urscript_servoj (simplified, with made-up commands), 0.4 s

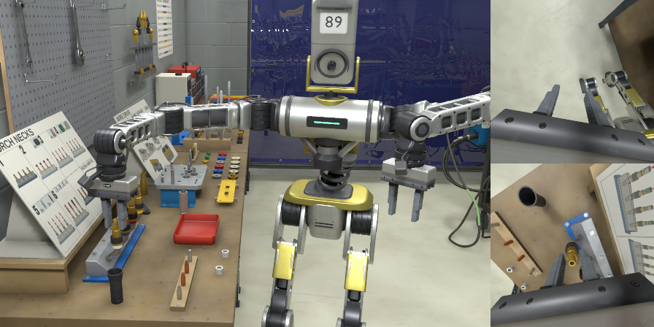R joints 92 51 -91 52 -89 91 0, 543 -451 134, 0 0 -100, 4 -100 0, 27. L joints 127 54 -122 119 -72 79 30, 375 223 182, 0 0 -100, -46 -89 0, 47. Torso joints 378. Base. Camera 1493 156 618, -92 -27 -29, -28 96 1
right: servoj([1.6018, 0.8818, -1.5897, 0.9131, -1.5609, 1.5890, -0.0057])
right: rq_move(191)
left: servoj([2.2234, 0.9428, -2.1361, 2.0830, -1.2532, 1.3841, 0.5225])
left: rq_move(145)
set_torso([0.378])
set_base([0.000, 0.000, 0.0000])

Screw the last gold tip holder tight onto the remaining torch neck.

right: servoj([1.5937, 0.8856, -1.5711, 0.9202, -1.5732, 1.5916, -0.8858])
set_base([0.000, 0.000, 0.0002])
